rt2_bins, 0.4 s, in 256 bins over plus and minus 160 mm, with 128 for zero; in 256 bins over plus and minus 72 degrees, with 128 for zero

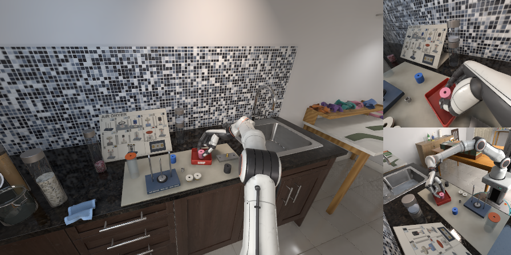R 770 -101 54, -17 59 -79, 96 27 0, 18, tips 21 40 176, 21 94 178, 9 64 89, -14 61 80, -31 60 72. Camera 32 134 618, 86 -20 -46, -23 -97 0

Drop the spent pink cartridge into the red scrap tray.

0 128 128 124 128 128 128 250 128 128 128 128 128 128 128 128 128 128 128 128 128 128 128
